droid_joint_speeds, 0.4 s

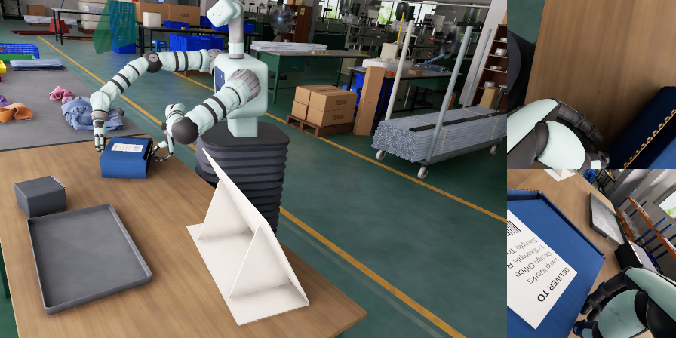R joints 100 15 -126 47 -10 43 94, 579 48 870, -4 3 -100, 20 98 2, 8, tips 13 29 104, 17 49 105, 3 50 105. L joints 60 44 -78 129 76 -104 -62, 377 93 853, 79 -17 -59, 58 -13 80, 10, tips 13 -28 104, 18 -51 105, 3 -51 105. Torso joints 261. Base. Camera 479 1553 1462, -32 -86 -40, -95 30 10

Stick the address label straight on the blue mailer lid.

[0.04, 0.05, 0.01, 0.16, 0.02, -0.11, 0.04, 0.90, 0.000, 0.000, 0.000, 0.000, 0.000, 0.000, 0.000, 0.000, 0.000, 0.02, -0.01, 0.01, -0.03, 0.02, 0.01, -0.03, 0.87, 0.000, 0.000, 0.000, 0.000, 0.000, 0.000, 0.000, 0.000, 0.000, 0.000, 0.000, 0.000, 0.000]
